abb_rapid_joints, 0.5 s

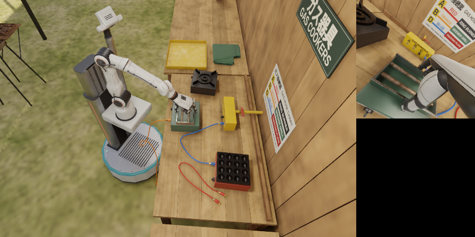R joints -14 -10 131 9 28 -31, 509 164 931, 0 0 -100, 90 43 0, 86, tips 27 -3 178, 24 145 178, 9 63 90, -14 60 80, -31 59 72. Torso joints 423. Base. Camera 983 -762 2212, -30 52 -80, 88 48 -2
MoveAbsJ [-14.3,-10.3,130.9,9.4,27.5,-30.8], vmax, fine, tool0;
g_MoveTo 85.6;
Set_thumb [26.5,-2.8,177.6];
Set_index [23.9,144.8,177.6];
Set_middle [9.3,63.3,89.7];
Set_ring [-14.4,59.9,79.6];
Set_little [-31.1,59.4,72.2];
Set_torso [422.5];
Set_base [0.0,0.0,0.0];

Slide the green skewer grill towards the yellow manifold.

MoveAbsJ [-6.6,-7.8,128.5,17.9,30.3,-46.0], vmax, fine, tool0;
g_MoveTo 70.7;
Set_thumb [22.5,28.2,179.6];
Set_index [21.9,113.5,182.7];
Set_middle [9.3,64.3,88.7];
Set_ring [-14.8,60.4,79.5];
Set_little [-30.5,59.4,72.0];
